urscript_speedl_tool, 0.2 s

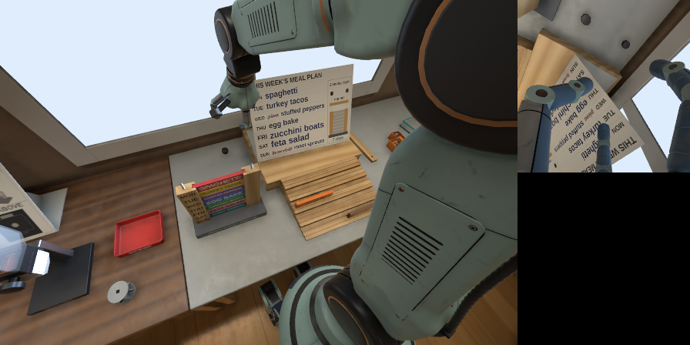R -57 378 458, -11 96 26, -42 -28 87, 84, tips 0 -23 147, 55 32 147, -55 32 146. Base. Camera 692, 0 82 57, 100 0 0

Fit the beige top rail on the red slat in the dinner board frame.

speedl(in_tool([-0.223, -0.041, 0.001, 0.09, 0.14, -0.61]), a=5)
rq_move(106)
set_thumb([0.000, 0.000, 0.000])
set_index([0.000, 0.000, 0.000])
set_middle([0.000, 0.000, 0.000])
set_base([0.002, -0.001, 0.00])
